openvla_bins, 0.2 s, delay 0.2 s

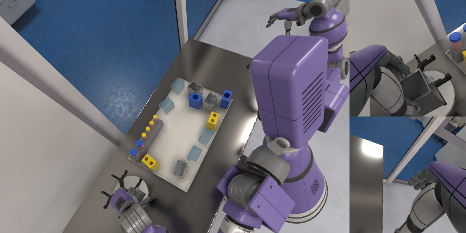R 487 -400 942, 11 40 91, -56 -73 39, 96, tips 15 -12 123, 21 106 124, 4 106 125, -12 107 122. L -170 318 772, 11 41 91, 86 41 -29, 44, tips 15 -17 124, 24 -76 125, 6 -76 125, -10 -43 56. Base. Camera 1030, -11 -40 -91

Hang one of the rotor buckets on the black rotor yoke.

128 128 128 128 128 128 255 128 128 128 128 128 128 128 128 128 128 128 128 128 128 128 128 128 128 79 128 128 128 128 128 128 128 128 128 128 128 128 128 128 128
